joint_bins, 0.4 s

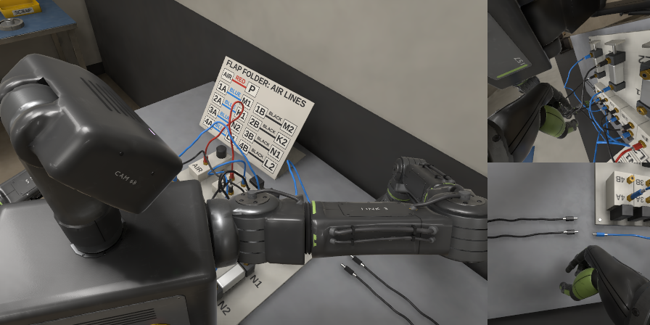R joints 61 112 -92 90 98 -64 -105, 138 -692 84, -16 -62 -77, 8 77 -64, 12, tips 15 28 125, 15 65 125, 6 44 74, -10 40 66, -22 39 60. L joints 48 31 -57 114 -63 61 46, 311 -80 217, 18 -92 -34, 98 19 0, 11, tips 15 -28 124, 15 -66 125, 6 -43 74, -10 -40 66, -21 -39 60. Torso joints 461. Base. Camera -228 -118 826, 68 -19 -71, -22 -97 6

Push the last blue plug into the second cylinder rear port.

142 103 132 108 166 57 73 30 128 128 128 128 128 128 128 128 128 128 128 128 128 128 128 127 128 128 128 128 128 127 30 128 128 128 128 128 128 128 128 128 128 128 128 128 128 128 129 128 128 128
